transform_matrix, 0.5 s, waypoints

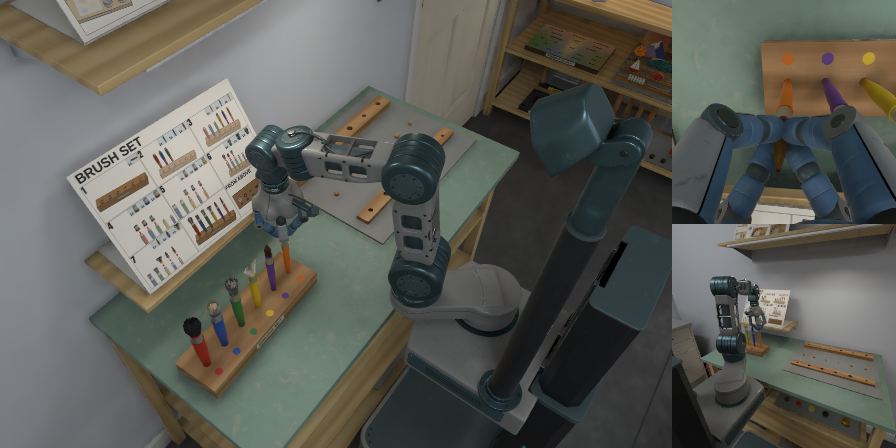R 506 176 207, 1 -5 -100, 68 73 -3, 5, tips 0 -12 156, 10 0 156, 0 12 156, -16 0 157. Base. Camera -86 751 1184, 39 -52 -76, -80 -60 0
matrix: -0.733 0.680 0.008 0.506 0.678 0.733 -0.052 0.176 -0.041 -0.033 -0.999 0.207; gripper: 0.005; thumb: 0.000 -0.012 0.156; index: 0.010 0.000 0.156; middle: 0.000 0.012 0.156; ring: -0.016 0.000 0.157
base: 0.000 0.000 0.000

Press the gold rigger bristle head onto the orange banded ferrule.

matrix: -0.733 0.680 0.008 0.507 0.679 0.733 -0.052 0.175 -0.041 -0.032 -0.999 0.205; gripper: 0.000; thumb: 0.000 0.007 0.144; index: -0.019 0.001 0.135; middle: -0.001 -0.020 0.132; ring: 0.021 0.001 0.129
